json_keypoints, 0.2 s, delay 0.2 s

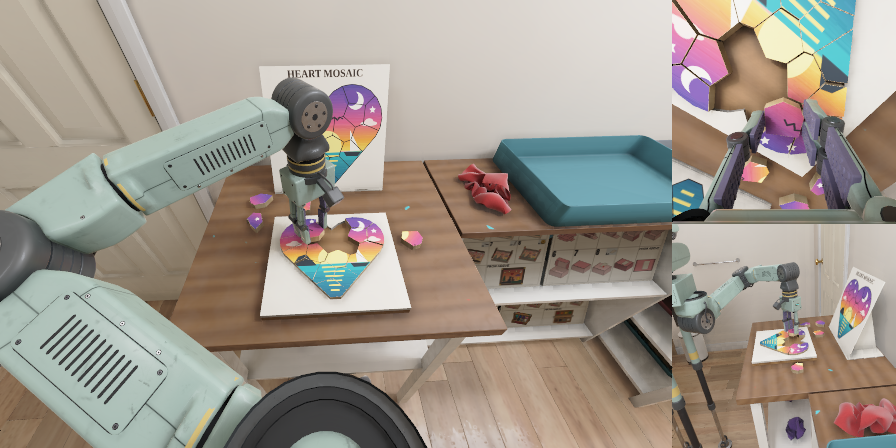R 624 7 914, 0 0 -100, -56 83 0, 41. Base. Head -5 46. Camera 236 -7 1317, 69 -6 -72, -9 -100 0
{"arm": {"points": [623.7, 7.4, 1034.4, 640.8, -17.6, 914.4, 606.7, 32.6, 914.4]}, "base": [0.0, 0.0, 0.000], "head": [-0.091, 0.800]}

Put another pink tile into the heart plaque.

{"arm": {"points": [623.5, 6.9, 1030.8, 639.6, -16.1, 910.8, 607.6, 30.3, 910.9]}, "head": [-0.093, 0.800]}
